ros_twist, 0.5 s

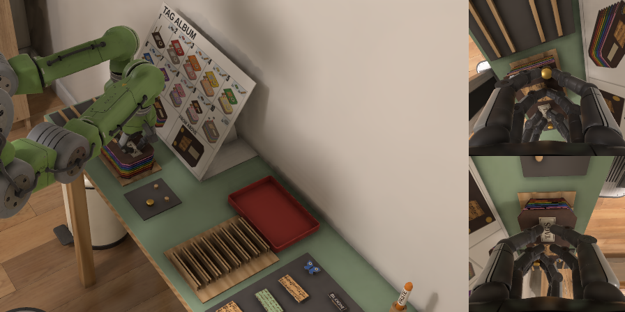R 495 127 81, -2 26 -97, -100 -7 0, 8, tips 19 -12 146, 18 12 146, -18 12 147, -18 -12 147. L 513 206 74, 0 0 -100, 97 -26 0, 11, tips 19 13 146, 18 -14 146, -18 -5 145, -18 5 145. Base. Camera -11 -1001 1239, 43 58 -70, 84 -53 8

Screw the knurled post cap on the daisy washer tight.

right_twist: {linear: {x: 0.000, y: 0.000, z: 0.000}, angular: {x: 0.00, y: 0.00, z: 0.00}}
right_gripper: {position: 0.013}
right_thumb: {thumb_x: 0.000, thumb_y: 0.000, thumb_z: 0.000}
right_index: {index_x: 0.000, index_y: 0.000, index_z: 0.000}
right_middle: {middle_x: 0.000, middle_y: 0.000, middle_z: 0.000}
right_ring: {ring_x: 0.000, ring_y: 0.000, ring_z: 0.000}
left_twist: {linear: {x: -0.004, y: 0.002, z: 0.000}, angular: {x: 0.00, y: 0.01, z: -0.31}}
left_gripper: {position: 0.000}
left_thumb: {thumb_x: 0.000, thumb_y: 0.000, thumb_z: 0.000}
left_index: {index_x: 0.000, index_y: -0.002, index_z: 0.001}
left_middle: {middle_x: 0.000, middle_y: 0.000, middle_z: 0.000}
left_ring: {ring_x: 0.000, ring_y: 0.000, ring_z: 0.000}
cmd_vel: {linear: {x: 0.000, y: 0.000}, angular: {z: 0.000}}
